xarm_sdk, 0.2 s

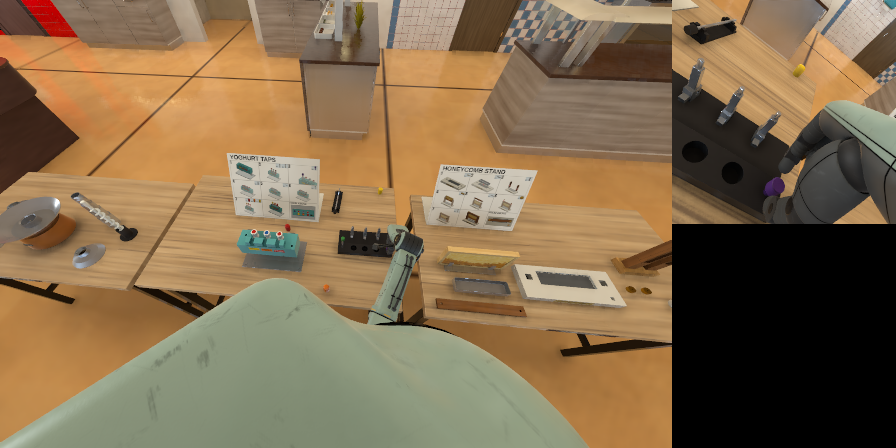R 541 299 59, 0 0 -100, 71 70 0, 17, tips 20 32 148, 20 82 150, 8 52 89, -14 48 80. Base. Head 53 55. Camera 73 58 902, 34 46 -82, 80 -60 0
arm.set_servo_cartesian([541.1, 299.1, 59.0, 180.0, 0.2, 134.5])
arm.set_gripper_position(123)
arm.move_thumb(19.6, 31.5, 148.4)
arm.move_index(20.3, 82.5, 149.5)
arm.move_middle(8.2, 52.0, 89.3)
arm.move_ring(-13.5, 48.0, 79.5)
base.move(0.0, 0.0, 0.0)
head.move(53.1, 55.0)

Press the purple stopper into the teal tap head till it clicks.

arm.set_servo_cartesian([541.1, 299.2, 54.9, 179.9, 0.2, 134.4])
arm.set_gripper_position(93)
arm.move_thumb(19.5, 34.3, 148.4)
arm.move_index(20.3, 79.5, 149.5)
arm.move_middle(7.4, 52.4, 89.5)
arm.move_ring(-13.5, 48.1, 79.0)
base.move(0.1, 0.0, 0.0)
head.move(52.9, 55.0)
